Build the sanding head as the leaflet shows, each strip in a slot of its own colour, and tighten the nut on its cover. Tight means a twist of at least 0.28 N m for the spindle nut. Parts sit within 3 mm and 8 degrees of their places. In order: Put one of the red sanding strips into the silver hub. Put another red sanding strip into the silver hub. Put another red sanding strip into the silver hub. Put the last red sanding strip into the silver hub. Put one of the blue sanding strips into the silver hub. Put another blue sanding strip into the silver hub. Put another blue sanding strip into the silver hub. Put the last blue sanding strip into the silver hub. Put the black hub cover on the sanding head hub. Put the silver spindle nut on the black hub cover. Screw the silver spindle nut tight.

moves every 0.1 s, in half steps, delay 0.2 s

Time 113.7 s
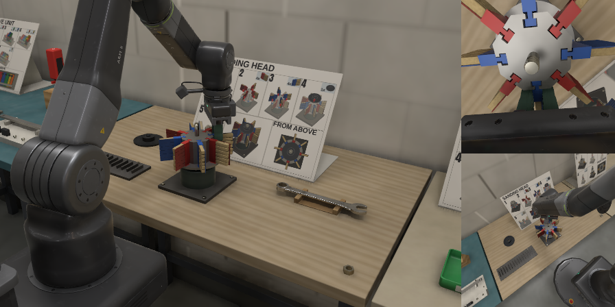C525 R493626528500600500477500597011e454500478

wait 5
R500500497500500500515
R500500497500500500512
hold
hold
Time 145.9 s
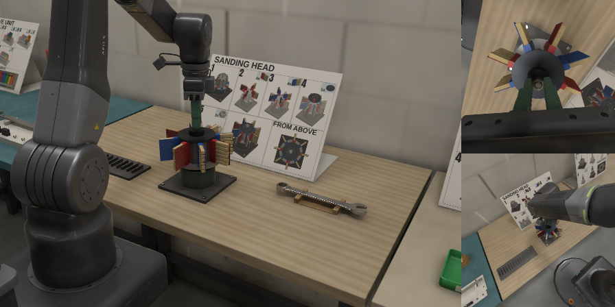C525 R481609525500600500512500599018e444492464

R498500499502592501500
R498500499502592501500
R498500499500590500500
R498500499500580500500
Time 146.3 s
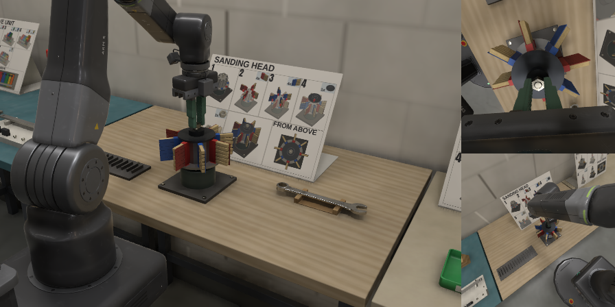C525 R481609525500600500574500568018e444492464

R498500499500566500500
R498500499500544500500
hold
hold
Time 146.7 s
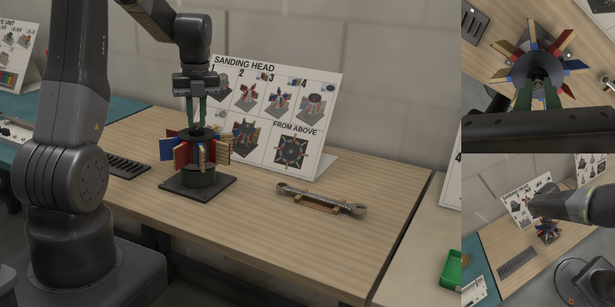C525 R481609525500600500599500513018e444492464

R498500499500500500514
R498500499500500500511
hold
hold
hold
